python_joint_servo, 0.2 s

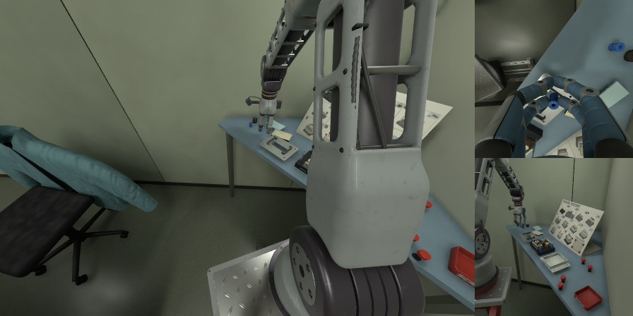R joints 14 31 102 0 47 11, 837 -133 96, -1 0 -100, 91 -42 -1, 0, tips 18 -5 146, 18 6 147, -18 13 146, -18 -15 146. Torso joints 355. Base. Camera 307 166 527, 66 -21 -73, -30 -95 0
arm.servo_j([0.243, 0.546, 1.785, -0.003, 0.818, 0.192])
arm.gripper.move(0.000)
arm.move_thumb(0.018, -0.005, 0.146)
arm.move_index(0.018, 0.006, 0.147)
arm.move_middle(-0.018, 0.013, 0.146)
arm.move_ring(-0.018, -0.015, 0.146)
torso.move(0.355)
base.move(0.000, 0.000, 0.000)

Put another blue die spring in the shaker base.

arm.servo_j([0.316, 0.450, 1.922, -0.002, 0.785, 0.153])
arm.move_thumb(0.018, 0.004, 0.142)
arm.move_index(0.018, -0.009, 0.140)
arm.move_middle(-0.018, 0.002, 0.141)
arm.move_ring(-0.018, -0.003, 0.141)
